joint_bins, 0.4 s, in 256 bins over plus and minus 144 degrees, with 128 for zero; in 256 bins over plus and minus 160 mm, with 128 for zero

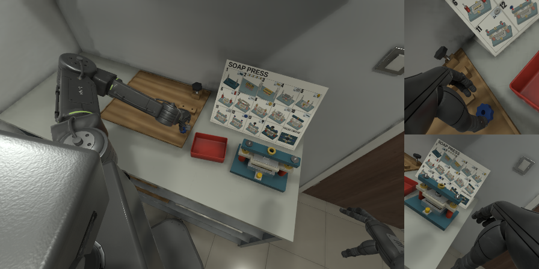R joints 62 54 -47 98 95 -69 -4, 542 -188 251, -10 26 -96, 72 68 12, 81, tips 13 -10 103, 18 89 104, 3 90 105, -11 90 102, -24 88 86. L joints 86 92 -119 130 27 -65 100, 378 414 62, 0 0 -100, -77 -64 0, 43, tips 12 -12 105, 20 -67 105, 6 -67 106, -8 -33 56, -18 -32 50. Torso joints 787. Base. Camera 187 -57 753, 29 47 -83, 88 -47 4

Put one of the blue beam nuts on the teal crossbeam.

128 128 128 128 128 128 128 255 128 128 128 128 128 128 128 128 128 128 128 128 128 128 128 127 128 128 128 127 128 130 137 128 128 128 128 128 128 128 128 128 128 128 128 128 128 128 128 128 128 128
